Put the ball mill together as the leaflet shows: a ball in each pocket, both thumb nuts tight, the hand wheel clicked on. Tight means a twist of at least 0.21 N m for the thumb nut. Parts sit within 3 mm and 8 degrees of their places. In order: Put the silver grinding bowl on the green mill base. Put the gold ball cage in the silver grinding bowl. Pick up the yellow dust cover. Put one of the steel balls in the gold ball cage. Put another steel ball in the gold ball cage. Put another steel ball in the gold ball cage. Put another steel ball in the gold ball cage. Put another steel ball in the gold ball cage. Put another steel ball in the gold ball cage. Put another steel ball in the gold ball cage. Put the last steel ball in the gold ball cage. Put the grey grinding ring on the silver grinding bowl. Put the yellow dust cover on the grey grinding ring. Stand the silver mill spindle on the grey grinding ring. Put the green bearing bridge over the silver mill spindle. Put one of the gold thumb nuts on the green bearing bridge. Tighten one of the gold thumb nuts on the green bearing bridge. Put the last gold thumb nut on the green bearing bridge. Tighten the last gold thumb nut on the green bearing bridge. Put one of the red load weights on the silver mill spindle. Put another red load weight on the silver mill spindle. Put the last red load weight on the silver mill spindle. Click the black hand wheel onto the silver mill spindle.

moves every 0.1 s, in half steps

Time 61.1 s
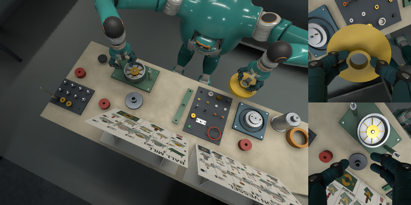C570 R462675364500600500592500540040t500471645i512528646m488528646e447643431 L603682343500600499438501578037t500527645i512473646m488473646e678640346

B513460497
B513460497
B513460497
B513460497
B513461497
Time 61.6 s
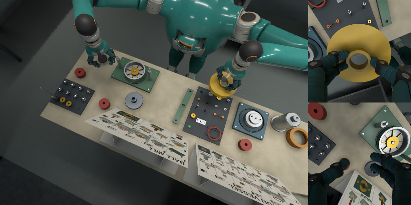C570 R439675367500600500592500539040t500471645i512528646m488528646e424643434 L579682344500600499438501579037t500527645i512473646m488473646e655640346

B513461497
B512462497
B512463497
B511464497
B511466497
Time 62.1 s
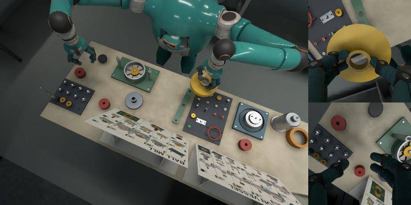C570 R419675370500600500592500538040t500471645i512528646m488528646e403643437 L559682345500600499439501579037t500527645i512473646m488473646e632640346

B511468498
B510469498
B509471498
B509474498
B508476498
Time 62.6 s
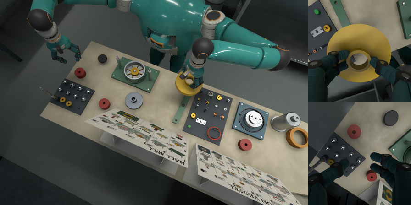C570 R399675372500600500593500537040t500471645i512528646m488528646e386643440 L539682347500600499440501580037t500527645i512473646m488473646e614640347

B507479498
B506481498
B505484499
B504486499
B504489499
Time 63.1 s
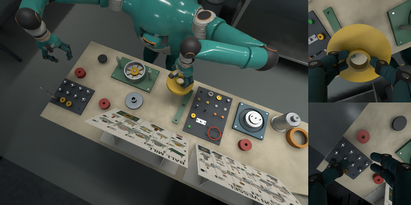C570 R389675374500600500593500537040t500471645i512528646m488528646e375643441 L529682348500600499440501580037t500527645i512473646m488473646e603640347

B503492499
B502496500
hold
hold
hold
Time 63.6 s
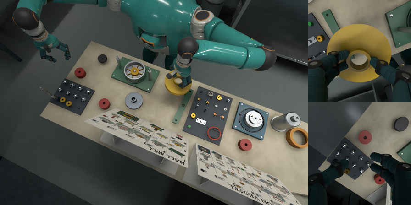C570 R388675374500600500593500537040t500471645i512528646m488528646e373643442 L528682347500600499440501580037t500527645i512473646m488473646e601640347

hold
hold
R504508495
R510516487
R520528476
